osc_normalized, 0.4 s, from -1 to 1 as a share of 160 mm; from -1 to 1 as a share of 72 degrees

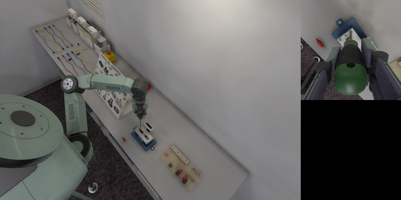R 600 -34 224, 0 0 -100, 73 -69 0, 30. Base. Camera 232 -424 1094, 45 39 -81, 68 -73 3

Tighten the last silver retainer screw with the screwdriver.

[0.007, 0.000, -0.011, 0.001, 0.000, -0.119, 0.99, 0.000, 0.000, 0.000]
